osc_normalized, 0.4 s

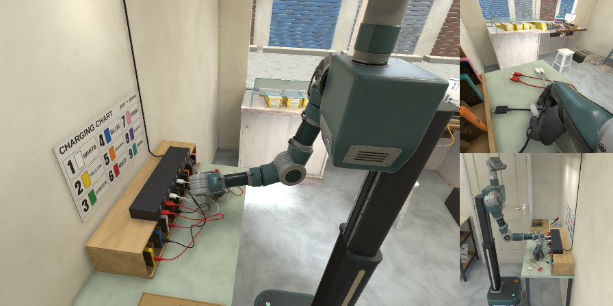R 449 -236 0, 35 -40 -85, -75 -66 0, 14, tips 17 26 107, 17 67 108, 7 43 74, -10 40 66, -21 39 59. Base. Camera 286 589 731, 8 -84 -54, -99 -12 3

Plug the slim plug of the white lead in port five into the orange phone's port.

[-0.001, -0.003, -0.009, 0.000, 0.000, 0.000, 0.72, 0.002, 0.000, -0.006, 0.000, 0.000, 0.000, 0.000, 0.000, 0.000, 0.000, 0.000, 0.000, 0.000, 0.000, 0.000, 0.000, 0.000, 0.000]
